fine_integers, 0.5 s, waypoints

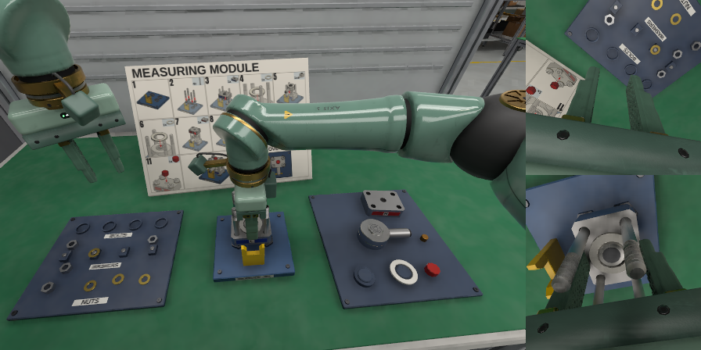R 479 22 49, 0 0 -100, 100 8 0, 53. L 480 255 183, 1 0 -100, -57 82 -1, 30. Base. Camera 183 0 434, 75 0 -67, 0 -100 0
47890,2201,4888,21252,23136,-2,5323,47997,25468,18260,-9449,29920,-72,2991,0,0,0

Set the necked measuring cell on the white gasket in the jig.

47874,2045,13493,21254,23141,-9,5323,47996,25466,18261,-9450,29920,-72,2991,-10,-1,0
